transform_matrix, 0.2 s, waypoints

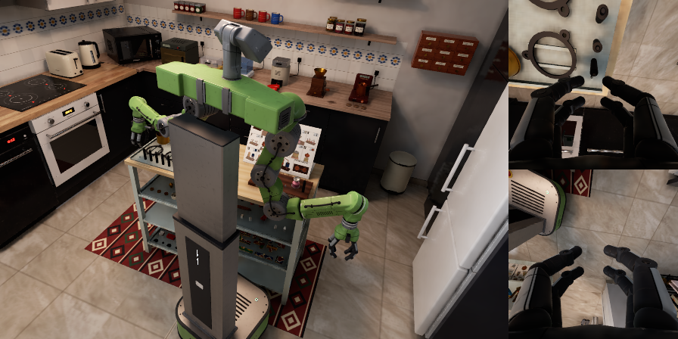R 151 -499 92, -9 -4 -100, 43 -90 0, 31, tips 18 -24 147, 18 23 146, -18 24 147, -18 -24 146. L 147 775 117, -4 10 -99, -94 -35 0, 25, tips 19 20 147, 18 -21 146, -18 -21 147, -18 20 146. Base. Camera -802 -678 1109, 68 46 -58, 59 -81 6
right matrix: 0.898 0.431 -0.089 0.151 0.429 -0.902 -0.041 -0.499 -0.098 -0.001 -0.995 0.092; gripper: 0.031; thumb: 0.018 -0.024 0.147; index: 0.018 0.023 0.146; middle: -0.018 0.024 0.147; ring: -0.018 -0.024 0.146
left matrix: 0.348 -0.937 -0.037 0.147 -0.931 -0.350 0.099 0.775 -0.106 0.000 -0.994 0.117; gripper: 0.025; thumb: 0.019 0.020 0.147; index: 0.018 -0.021 0.146; middle: -0.018 -0.021 0.147; ring: -0.018 0.020 0.146
base: 0.000 0.000 0.000

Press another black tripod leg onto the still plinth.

right matrix: 0.898 0.431 -0.089 0.151 0.429 -0.902 -0.041 -0.498 -0.098 -0.001 -0.995 0.092; thumb: 0.018 -0.023 0.147
left matrix: 0.347 -0.937 -0.037 0.147 -0.932 -0.349 0.100 0.775 -0.107 -0.001 -0.994 0.109; gripper: 0.026; middle: -0.018 -0.020 0.147; ring: -0.018 0.019 0.146
